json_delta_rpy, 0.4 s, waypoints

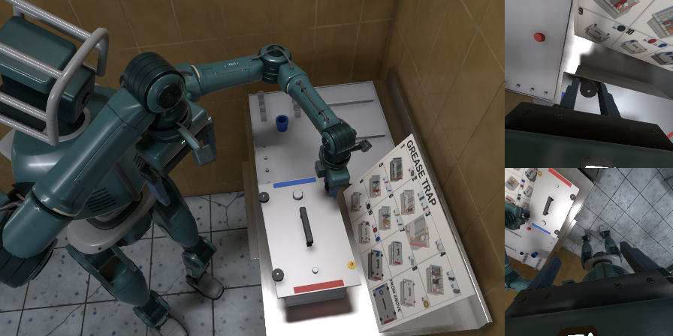R 351 29 562, 0 0 -100, 0 -100 0, 110. L 464 369 161, -1 -1 -100, 73 -68 0, 35. Base. Camera 706 -197 1144, -38 42 -83, 80 59 -7

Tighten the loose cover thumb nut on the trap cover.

{"right": {"position": {"x": -0.4, "y": 0.0, "z": -0.1}}, "left": {"position": {"x": -0.3, "y": 0.0, "z": 0.7}, "rotation": {"roll": 0.5, "pitch": -0.2, "yaw": 38.0}, "grip": 0.22}, "base": {"forward": -0.2, "left": -0.1, "turn_left": 0.0}}
